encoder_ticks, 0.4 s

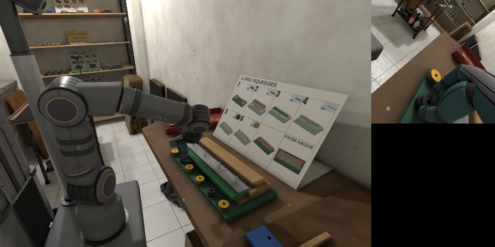R joints -62 -10 -65 118 29 74 -108, 347 67 889, 0 1 -100, -10 99 1, 8, tips 13 25 104, 13 53 105, 5 37 59. Torso joints 387. Base. Camera 204 -505 1280, 24 88 -40, 96 -29 -5
1337,1929,1307,3392,2379,2892,821,8,13,25,104,13,53,105,5,37,59,387,0,0,2048

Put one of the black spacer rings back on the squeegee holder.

1317,1990,1299,3287,2427,2963,852,0,14,34,101,14,45,102,5,37,57,387,0,0,2048
